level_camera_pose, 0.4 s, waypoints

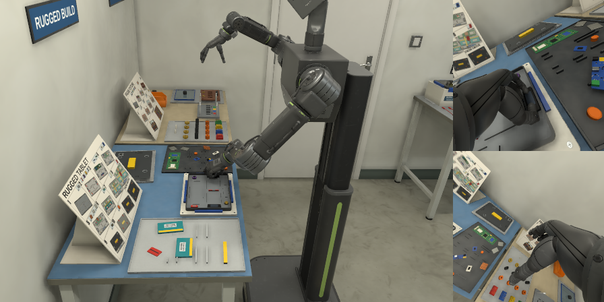R -48 412 1712, 0 100 0, -100 0 -5, 81, tips 13 -10 103, 18 89 104, 3 89 105, -11 90 102, -24 88 86. L -31 856 1423, -2 95 31, 100 0 9, 13, tips 14 -21 90, 14 -56 91, 5 -36 62, -8 -34 56, -18 -33 50. Base. Camera 875, 1 46 89, 100 -3 0
R488603678500600500400500495081t500500500i500500500m500500500r500500500l500500500 L492714606498595531600500509013t500500500i500500500m500500500r500500500l500500500 B500500500

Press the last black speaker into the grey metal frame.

L492715606498595531600500509002t501492498i501508498m501500497r499500497l500500499
